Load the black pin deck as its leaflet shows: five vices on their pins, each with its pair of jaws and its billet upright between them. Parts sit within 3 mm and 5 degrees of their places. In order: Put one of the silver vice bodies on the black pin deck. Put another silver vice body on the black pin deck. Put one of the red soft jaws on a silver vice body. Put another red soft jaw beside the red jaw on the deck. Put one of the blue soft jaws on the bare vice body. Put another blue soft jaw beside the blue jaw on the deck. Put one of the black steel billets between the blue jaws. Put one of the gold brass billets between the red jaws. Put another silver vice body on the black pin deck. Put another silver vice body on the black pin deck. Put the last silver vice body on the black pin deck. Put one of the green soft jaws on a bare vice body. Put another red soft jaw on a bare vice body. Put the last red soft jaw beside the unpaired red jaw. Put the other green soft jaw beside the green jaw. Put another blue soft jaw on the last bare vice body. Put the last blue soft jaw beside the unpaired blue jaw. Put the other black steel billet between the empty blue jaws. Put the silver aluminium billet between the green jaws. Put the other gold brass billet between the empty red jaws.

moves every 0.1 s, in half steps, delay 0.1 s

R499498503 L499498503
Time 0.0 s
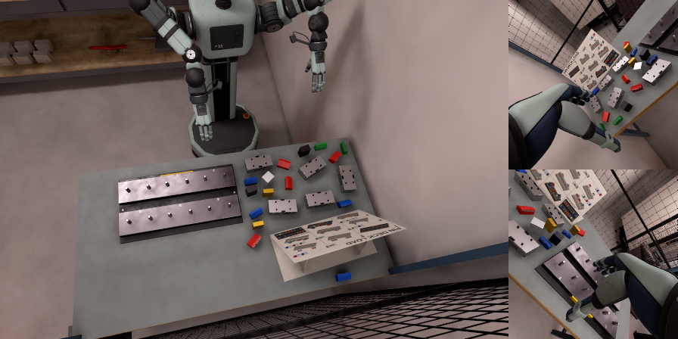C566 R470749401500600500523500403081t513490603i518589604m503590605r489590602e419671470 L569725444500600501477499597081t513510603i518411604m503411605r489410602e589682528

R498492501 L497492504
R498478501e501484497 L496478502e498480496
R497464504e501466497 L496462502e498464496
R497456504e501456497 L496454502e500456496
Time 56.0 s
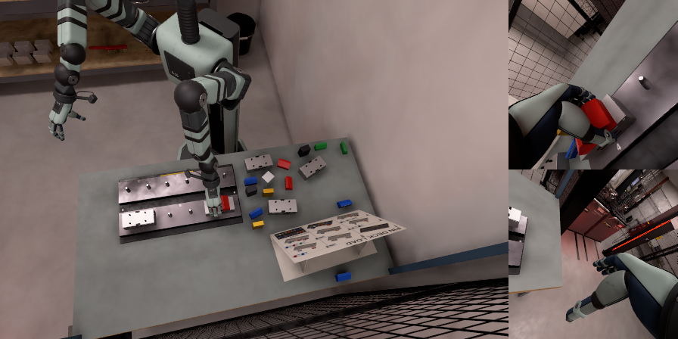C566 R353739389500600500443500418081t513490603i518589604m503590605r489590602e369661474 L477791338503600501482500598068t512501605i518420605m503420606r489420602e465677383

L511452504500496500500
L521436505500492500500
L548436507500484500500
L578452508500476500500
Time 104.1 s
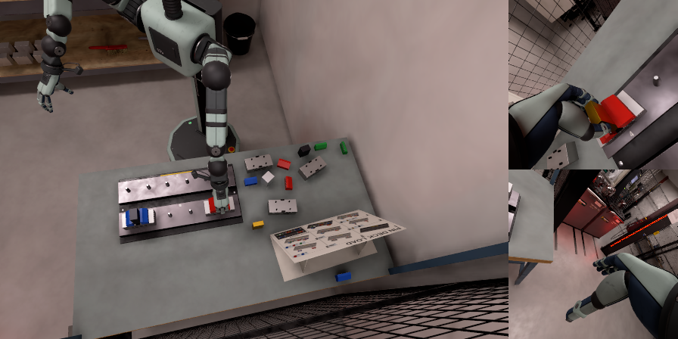C566 R335739418500600500444500417081t513490603i518589604m503590605r489590602e351661503 L483783338496598518480481596038t513486604i517435605m503435606r489442603e482678403

L502504499497500499500
L499500503495500498500
L496498506490500498500
L496500511483500497500
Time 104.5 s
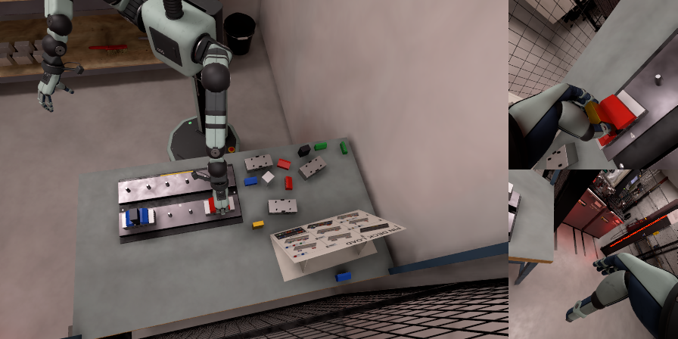C566 R336739418500600500444500417081t513490603i518589604m503590605r489590602e351661503 L483784337497599516480484597038t513486604i517435605m503435606r489442603e481679402

L497500513480500496500
L497502513485500496500
L496500511490500498500
L497500508495500498500
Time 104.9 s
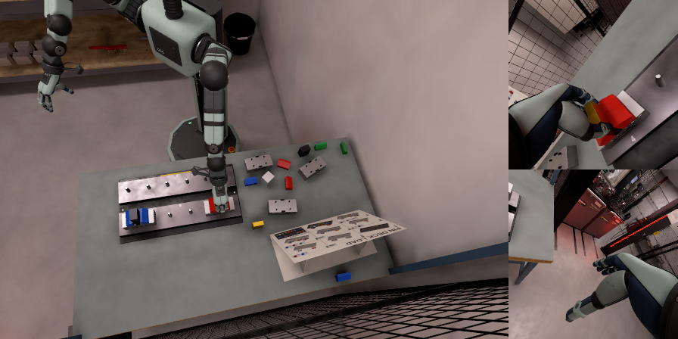C566 R336739418500600500444500417081t513490603i518589604m503590605r489590602e351661503 L483785339499600504480496598038t513486604i517435605m503435606r489442603e480678403

hold
hold
L499496503500500500500
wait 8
L499498503t501487498i500508499m500505499
L498498505t500499500i500501500m500501500
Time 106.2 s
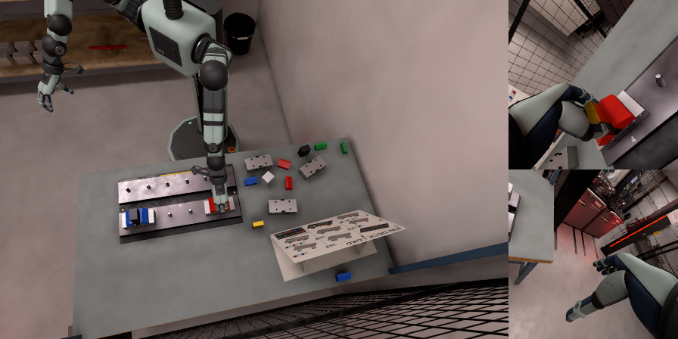C566 R336739418500600500444500417081t513490603i518589604m503590605r489590602e351661503 L483785339500600502480498598038t513486604i517435605m503435606r489442603e480678404

Lt500501500i500499500m500499500r500499500
Li500499500m500499500
Lt501500500i500499500m500499500r500498500
Lt500501500i500499500m500499500r500498500
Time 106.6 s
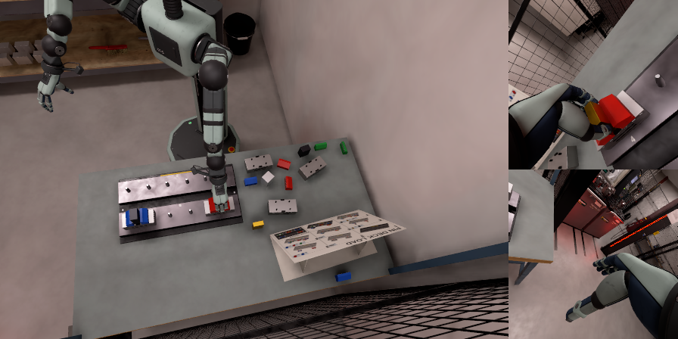C566 R335739418500600500444500417081t513490603i518589604m503590605r489590602e351661503 L483785339500600502480498598043t512489604i517433605m503433606r489441603e480678404

Lt500505500i500495500m500495500r500494500
Lt500507500i500492500m500493500r500489500
Lt500505500i500494500m501495500r500488500
Lt500502500i500498500m501498499
Li500501500
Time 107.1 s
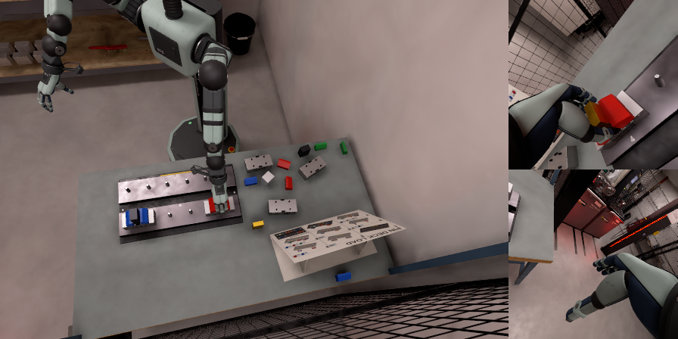C566 R335739418500600500444500417081t513490603i518589604m503590605r489590602e351661503 L483785339500600502480498598055t512494604i517426606m503427606r489430603e480677404

hold
L499492503t500503500i500497500m500496500r500496499
L499482503t500507500i500493500m500493500r500492500
L506466504t500508500i500493500m500493500r500492500
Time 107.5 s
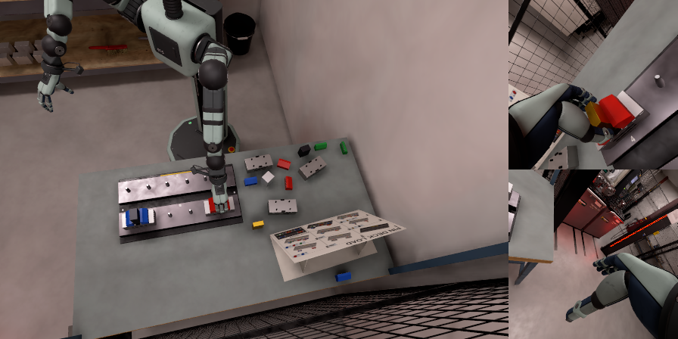C566 R335739418500600500444500417081t513490603i518589604m503590605r489590602e351661503 L483784339500600502480498598057t512495604i517426606m504426605r489426602e480677404

L518448505500502500500
L538452506
L571476507500504500500m500499500
L594506509498508501500
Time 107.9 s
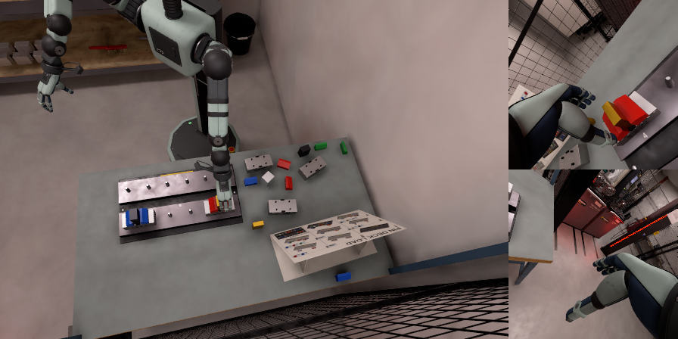C566 R335739419500600500444500417081t513490603i518589604m503590605r489590602e351661503 L488775340500600502481498598070t512502604i517420606m504420605r489419603e483672408

L606526508498508501500
L610536506498508501500
L610538506498508501500
L609536508497506499500
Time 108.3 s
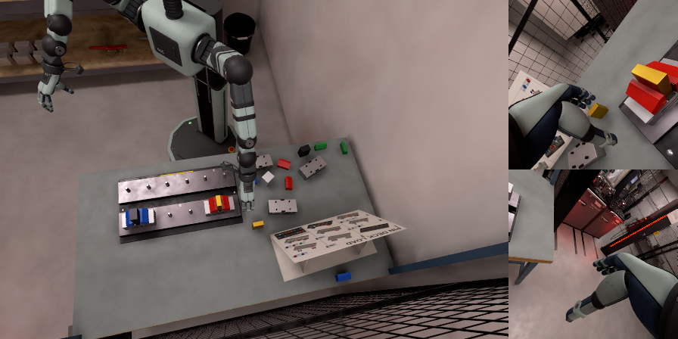C566 R336739418500600500444500417081t513490603i518589604m503590605r489590602e351661503 L511781341499600502487498599070t512503604i517420606m504420605r489419603e498676408

L607536509497506499500
L608536511497508499500
L607538509500508500500
L597536508500506500500
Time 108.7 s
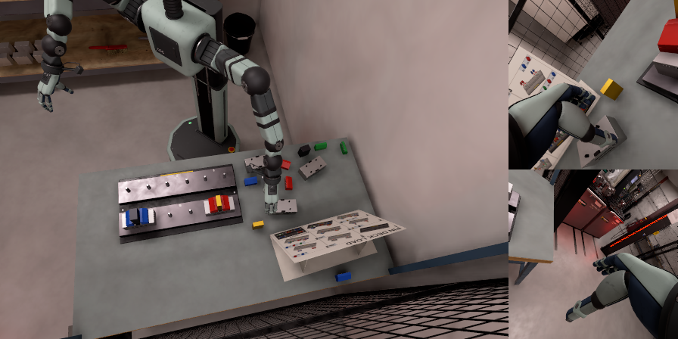C566 R335739418500600500444500417081t513490603i518589604m503590605r489590602e351661503 L534789342500600501492499600070t512503604i517420606m504420605r489419603e512686408

L581534507498504501500
L555528506497504499500
L528522506
L509514505
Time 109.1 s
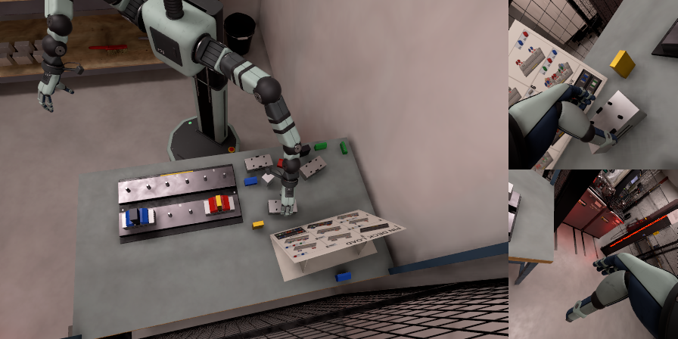C566 R336739418500600500444500417081t513490603i518589604m503590605r489590602e351661503 L549797342500600500495500600070t512503604i517420606m504420605r489419603e522698409

hold
hold
hold
L501506502
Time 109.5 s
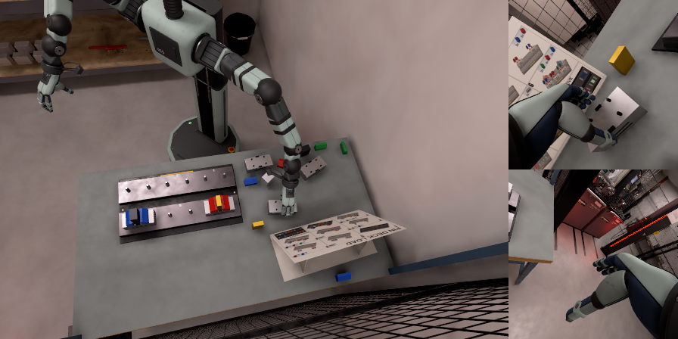C566 R335739418500600500444500417081t513490603i518589604m503590605r489590602e351661503 L550798343500600500495500600070t512503604i517420606m504420605r489419603e524701409

L501516502
L502530504
L500538504t500498500m500502500r500501500
L502532504500498500500t500494500i500504500m500506500r500504500
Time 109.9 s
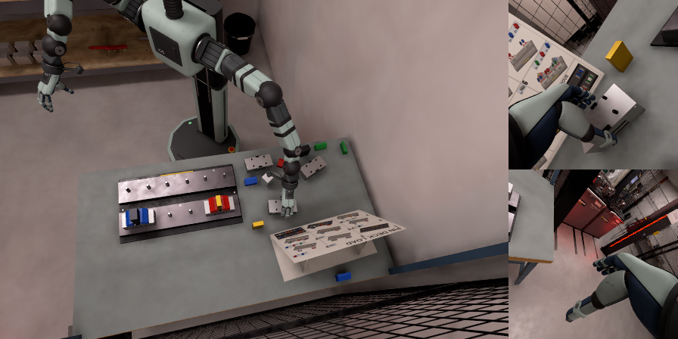C566 R336739418500600500444500417081t513490603i518589604m503590605r489590602e351661503 L550803342500600500495500600070t512503604i517420606m504420605r489419603e525704409

L501520502t500491500i500507500m500509500r500508500
L499506503t500489500i500510500m500511500r500510500
Lt500489500i500510500m500511500r500511500
Lt500501500i500509500m500505500r500509500
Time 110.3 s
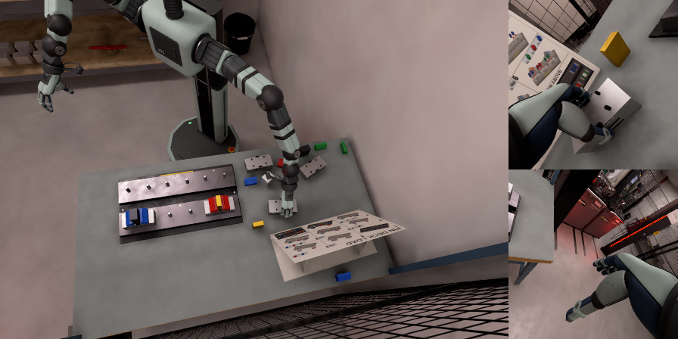C566 R336739418500600500444500417081t513490603i518589604m503590605r489590602e351661503 L550807343500600500495500600054t512494604i517428606m504429605r489428603e526708409

Lt501485499i500505500r500502500
L500498504t503468494i500512498m500507498r500503499
Lt504454486i500519496m500510497r501505499
Lt504456487m500511497
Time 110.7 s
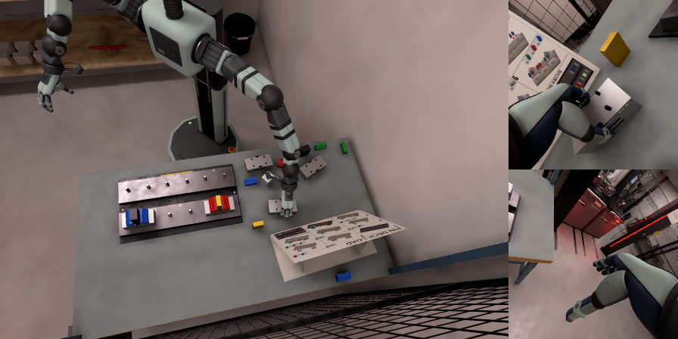C566 R335739418500600500444500417081t513490603i518589604m503590605r489590602e351661503 L550807343500600500495500600051t513493604i517430605m503430605r489430602e526708409

L498494501t504456486i500524496m500516497
L498484501t503457486i500524495
L496470502
L492438502
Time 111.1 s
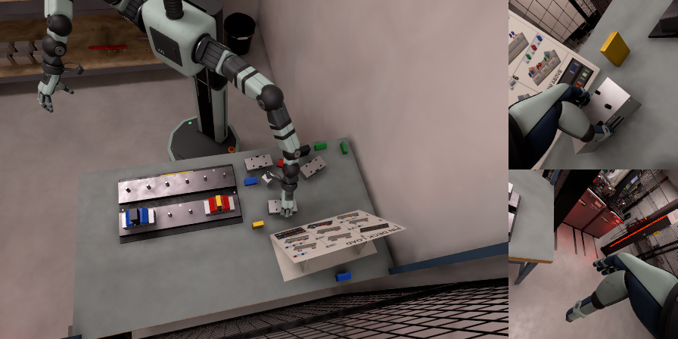C566 R336739418500600500444500417081t513490603i518589604m503590605r489590602e351661503 L550807343499600501495499600050t514492605i518430605m503430605r490430602e526708409

L485412505t502458487i499523496m501515497
L470390511t501460488i499521496m501514496r500505499
L452388515t501463490i500520497m501513497e457406512
L432398516500498500500t501464490i500519497
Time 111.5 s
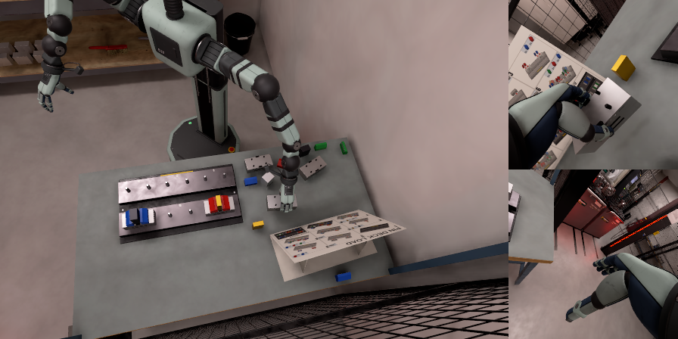C566 R336739418500600500444500417081t513490603i518589604m503590605r489590602e351661503 L546789343500600500494500600050t514492605i517430605m503430605r489430602e520694409

L419418520500496500500t500465491
L406434522500496500500i500518497m500512497
L398448524e413440505
L390460526500498500500e405452502
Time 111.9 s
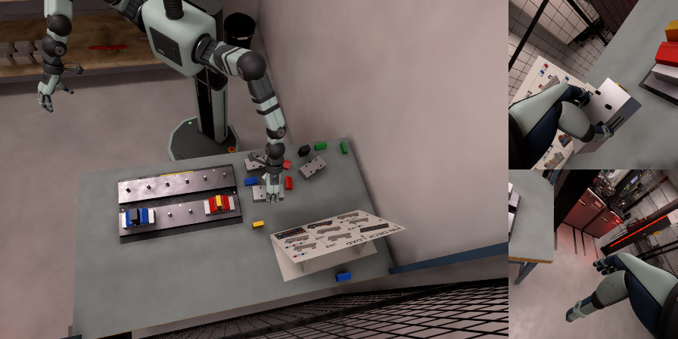C566 R336739418500600500444500417081t513490603i518589604m503590605r489590602e351661503 L528774347500600500492500600050t513492605i518430605m504430605r489430602e508676413

L388470526500496500500
L385478526500496500500
L387484525500496500500
L390490526501496502500
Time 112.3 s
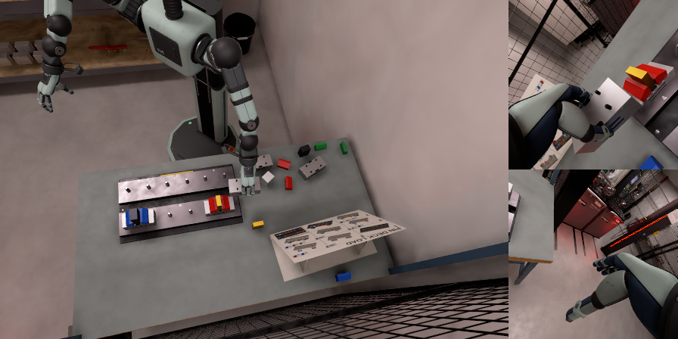C566 R335739418500600500444500417081t513490603i518589604m503590605r489590602e351661503 L505770352500600500489500599050t513492605i518430605m503430605r489430602e489666415

L388494526501496502500
L386500527
L387502525500496500500
L387502525500496500500
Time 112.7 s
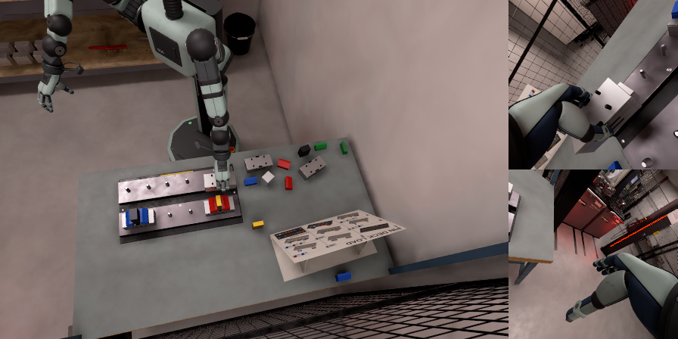C566 R336739418500600500444500417081t513490603i518589604m503590605r489590602e351661503 L481770356499600500487500599050t513492605i518430605m503430605r489430602e471663418

L388504526500496500500
L391506527500496500500
L390510526500496500500e423518525
L393520524500496500500e429526519
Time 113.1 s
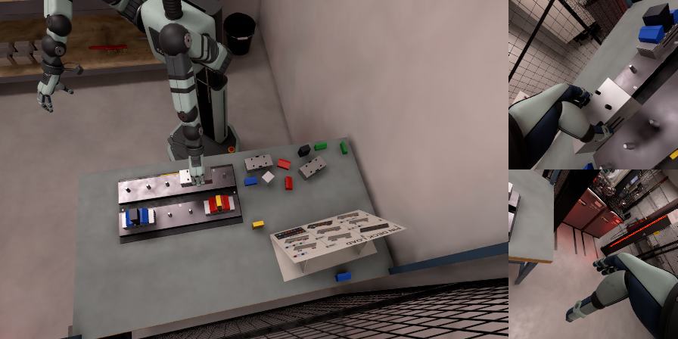C566 R335739418500600500444500417081t513490603i518589604m503590605r489590602e351661503 L458773361500600500484500599050t513492605i518430605m503430605r489430602e452665423

L404530523500496500500
L427544519
L452548511e466544481
L479538506e486534476
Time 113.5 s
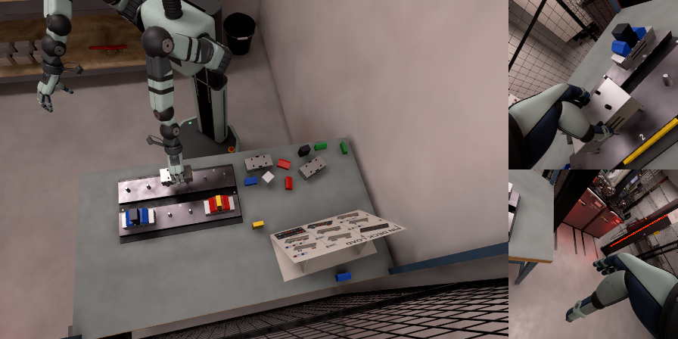C566 R335739419500600500444500417081t513490603i518589604m503590605r489590602e351661503 L439782365500600500482500598050t513492605i518430605m503430605r489430602e437671426

L496522502
L504508503
hold
hold
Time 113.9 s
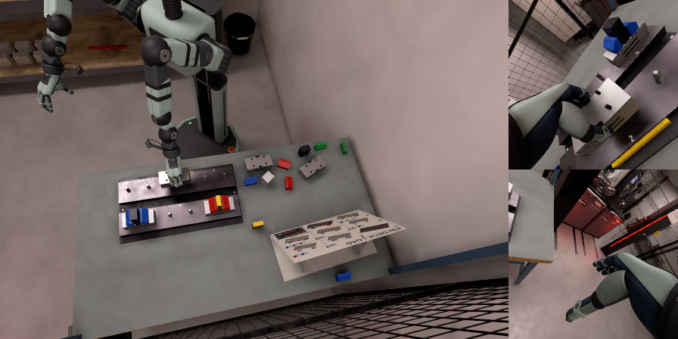C566 R335739418500600500444500417081t513490603i518589604m503590605r489590602e351661503 L438787365500600500482500598050t513492605i518430605m503430605r489430602e435676423

Lt499465491m501513497r501505500
hold
L503494501500498500500
L503496501
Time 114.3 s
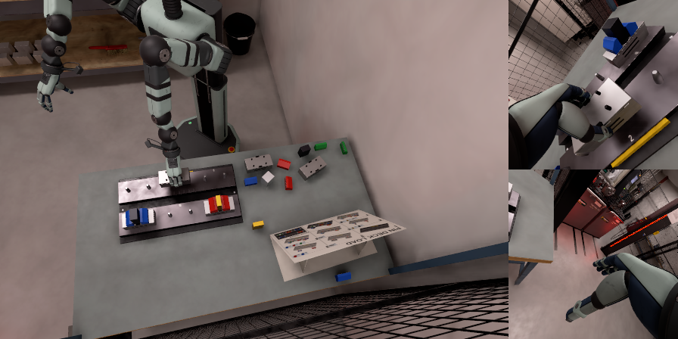C566 R335739418500600500444500417081t513490603i518589604m503590605r489590602e351661503 L437787365500600500482500598050t511492604i518430605m504429605r490429602e435676423

L503500501499500503500
L504506503t502466491r500505500
L504514503
L503520501
